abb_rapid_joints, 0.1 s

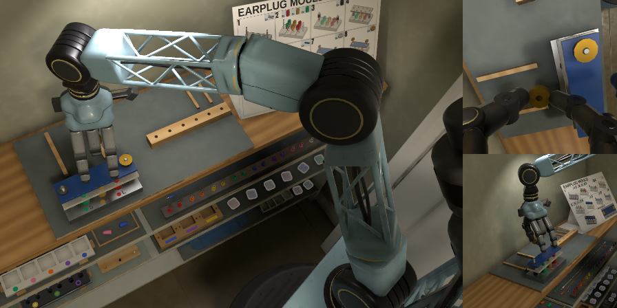R joints 3 26 28 86 -12 71 -120, 721 197 129, 0 0 -100, -83 56 0, 23, tips 0 -25 175, 30 95 176, 0 21 177, -30 94 176. Torso joints 260. Camera 187 508 1108, 25 -44 -86, -74 -66 12
MoveAbsJ [3.3,25.8,27.9,85.8,-12.2,71.4,-119.9], vmax, fine, tool0;
g_MoveTo 23.0;
Set_thumb [0.0,-25.1,175.1];
Set_index [30.3,94.6,176.1];
Set_middle [0.0,21.2,177.1];
Set_ring [-30.3,94.1,176.1];
Set_torso [259.7];

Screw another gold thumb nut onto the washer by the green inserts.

MoveAbsJ [3.5,26.1,29.9,85.7,-13.2,71.7,-127.0], vmax, fine, tool0;
g_MoveTo 7.8;
Set_thumb [0.0,-9.6,169.6];
Set_index [30.3,95.3,175.5];
Set_middle [0.0,-0.8,168.1];
Set_ring [-30.3,94.0,176.5];
